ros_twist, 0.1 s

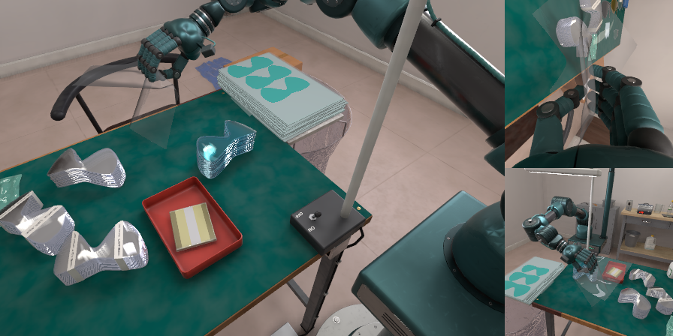R 729 296 193, 0 88 -47, 0 47 88, 1, tips 0 -14 144, 35 8 146, 12 6 147, -12 5 147, -35 5 146. Camera 52 489 559, 57 -40 -72, -58 -82 -1

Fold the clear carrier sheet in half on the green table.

twist: {linear: {x: 0.000, y: 0.000, z: 0.000}, angular: {x: 0.00, y: 0.00, z: 0.00}}
gripper: {position: 0.000}
thumb: {thumb_x: 0.000, thumb_y: 0.000, thumb_z: 0.000}
index: {index_x: 0.000, index_y: 0.000, index_z: 0.000}
middle: {middle_x: 0.000, middle_y: 0.000, middle_z: 0.000}
ring: {ring_x: 0.000, ring_y: 0.000, ring_z: 0.000}
little: {little_x: 0.000, little_y: 0.000, little_z: 0.000}
